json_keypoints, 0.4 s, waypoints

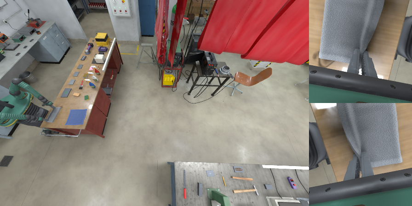R 415 -114 76, 10 19 -98, 99 -5 9, 7. L 425 104 76, 8 -20 -98, -99 5 -9, 8. Base. Camera 2165 -641 1745, 0 48 -88, 100 3 2
{"right": {"points": [403.9, -137.3, 193.4, 401.7, -113.5, 75.0, 429.0, -114.9, 77.4]}, "left": {"points": [415.8, 128.3, 193.0, 411.2, 105.0, 74.5, 439.1, 103.6, 77.0]}, "base": [0.0, 0.0, 0.000]}

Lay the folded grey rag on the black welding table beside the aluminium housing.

{"right": {"points": [407.3, -138.5, 201.1, 405.8, -114.7, 82.8, 431.0, -116.1, 85.0]}, "left": {"points": [420.1, 127.7, 201.6, 416.5, 104.3, 83.3, 441.6, 103.1, 85.5]}}
